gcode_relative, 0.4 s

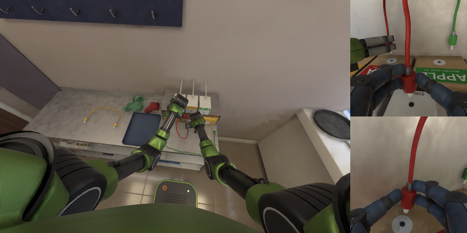R 606 -52 50, 15 42 -89, -20 90 39, 12, tips 0 -16 144, 12 12 146, -12 13 147. L 607 49 202, 17 -23 -96, 19 96 -20, 12, tips 0 16 144, 12 -12 146, -12 -14 147. Base. Camera 106 8 950, 55 7 -83, 12 -99 0

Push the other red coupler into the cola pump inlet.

T1 G91 G1 X16.9 Y-4.0 Z1.1 A0.0 B0.0 C0.0 S0.1
T2 G91 G1 X15.3 Y-0.7 Z-0.8 A0.0 B0.5 C0.5 S0.0
